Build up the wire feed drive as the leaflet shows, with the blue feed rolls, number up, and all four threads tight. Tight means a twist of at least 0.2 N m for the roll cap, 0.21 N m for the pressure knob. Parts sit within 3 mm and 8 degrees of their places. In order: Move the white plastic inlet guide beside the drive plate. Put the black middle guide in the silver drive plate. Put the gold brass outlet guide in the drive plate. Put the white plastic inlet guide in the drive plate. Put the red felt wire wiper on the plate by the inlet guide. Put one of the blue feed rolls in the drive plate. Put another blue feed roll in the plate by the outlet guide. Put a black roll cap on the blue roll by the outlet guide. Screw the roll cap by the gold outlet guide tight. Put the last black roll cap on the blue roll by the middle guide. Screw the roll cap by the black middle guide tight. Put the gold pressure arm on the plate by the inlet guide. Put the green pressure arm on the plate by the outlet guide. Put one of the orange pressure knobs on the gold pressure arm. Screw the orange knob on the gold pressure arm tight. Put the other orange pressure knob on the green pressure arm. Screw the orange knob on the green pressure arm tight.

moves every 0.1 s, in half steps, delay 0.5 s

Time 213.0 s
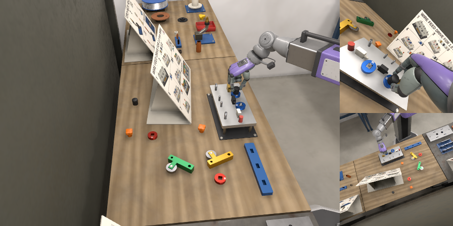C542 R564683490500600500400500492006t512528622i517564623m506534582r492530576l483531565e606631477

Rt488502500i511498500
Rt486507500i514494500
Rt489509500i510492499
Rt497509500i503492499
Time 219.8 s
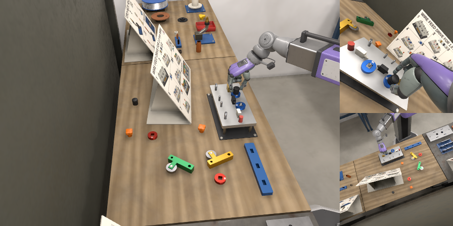C542 R564683491500600500400500492010t507526622i523568623m506534582r492530576l483531565e606631477

Rt501500499i500491499
hold
Ri500498500
Rt501507499i500497500
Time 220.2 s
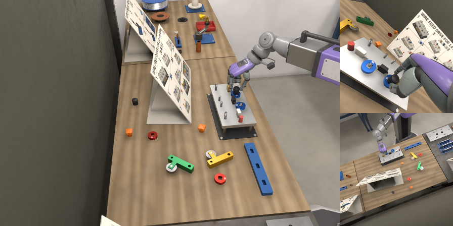C542 R564683491500600500400500492011t514527623i515571623m506536586r492531578l482532570e606631477

Rt501512497i501492498m500499496r500499496l501500497
Rt501513497i501490498m500498496l502499496
Rm500498496r500499496
Rm500498496r500499496l501499496
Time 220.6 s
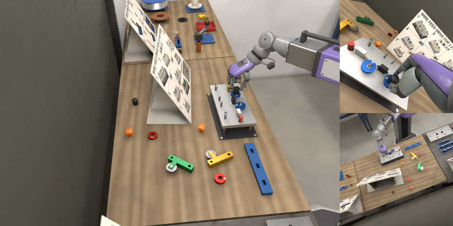C542 R564683491500600500400500492009t515527622i515565623m506536586r492531578l482532570e606631477

Rt502511497m500499496r500499496l501499496
Rm500499496r500499496l501499496
Rm501499496r500499496l501500496
Rm501499496r500499496
Rm500499496r500499496l500500498
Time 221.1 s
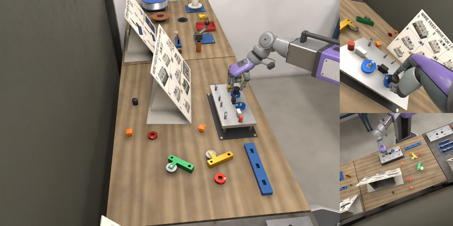C542 R564683491500600500400500492006t514528622i515564623m506534581r492530574l483531565e606631477

Rm500499496r500499496l500500498
hold
Rm500500497r499500497l500501499
hold
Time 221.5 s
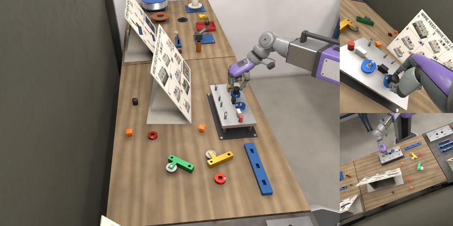C542 R564683491500600500400500492005t515528622i515564623m507533576r492529569l484530560e606631477

hold
hold
Rm500500498r500501498l501500500
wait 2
Rt501510497m500500502r500500501l500500501
Rt500499500i500501500m500500503r500500503l500500503
Rt500495500i501505500m500501504r500500504
Rt495496500i504504500m500501504r500500504l500500503
Rt489500500i510500500m500501504r500501503l500500503
